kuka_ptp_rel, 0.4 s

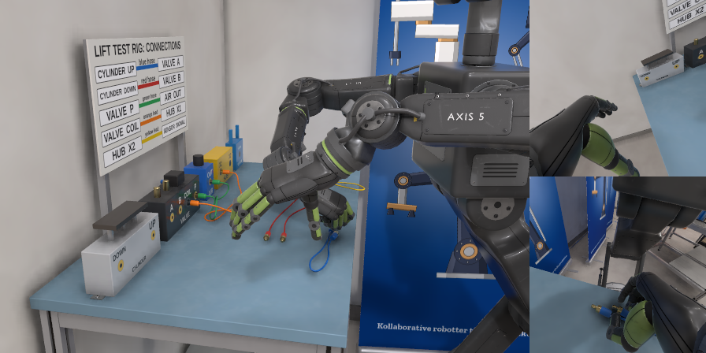R joints 87 18 -112 95 -57 88 96, 292 -100 29, -12 -41 -91, -95 30 0, 10, tips 18 30 106, 17 65 108, 6 44 74, -10 40 66, -22 39 60. L joints 15 101 -14 125 79 -42 45, 434 341 204, 13 -21 -97, -99 0 -14, 96, tips 15 12 123, 21 -106 124, 4 -106 125, -13 -107 122, -28 -104 102. Torso joints 444. Base. Camera 449 1017 487, 1 -96 -29, -100 -1 0

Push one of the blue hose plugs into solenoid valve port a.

R: PTP_REL {A1 -0.80, A2 5.61, A3 -1.94, A4 3.82, A5 -2.50, A6 -1.89, A7 -0.96}
R: GRIP(8.5)
R: SET_thumb({thumb_x 0.0, thumb_y 1.1, thumb_z 0.0})
